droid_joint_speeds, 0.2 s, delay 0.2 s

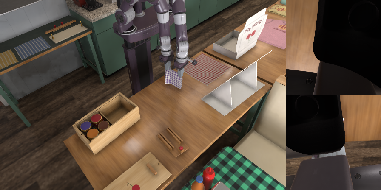R joints -19 31 39 107 56 -1 -46, 352 -90 148, 7 1 -100, 17 -99 0, 3. L joints -33 61 11 75 3 34 -140, 457 -71 144, -3 -1 -100, -17 99 -1, 2. Torso joints 858. Base. Camera 1231 -856 1092, -60 36 -71, 60 79 -10

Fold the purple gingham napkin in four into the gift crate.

[0.11, 0.98, -2.32, 1.38, -0.16, 0.03, -0.34, 0.99, 0.00, -0.25, 0.01, 0.18, 0.01, 0.04, 0.39, 0.98, 0.000, 0.000, 0.000, 0.00]
